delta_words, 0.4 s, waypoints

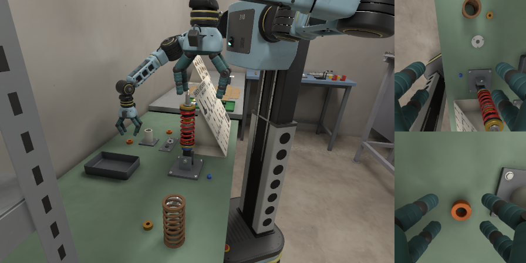R -324 456 1009, 0 100 1, 100 0 -8, 47, tips 19 -32 131, 19 31 131, -19 32 131, -19 -32 131. L 14 118 517, 0 100 0, -96 0 26, 77, tips 19 47 131, 19 -47 131, -19 -47 131, -19 47 131. Base. Camera 511, 1 40 92, 100 -3 0

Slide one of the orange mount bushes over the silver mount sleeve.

R right 1 down 40 near 1 open 1t500500500i500500500m500500500r500500500 L right 0 close 1t500500500i500500500m500500500r500500500 B500500500
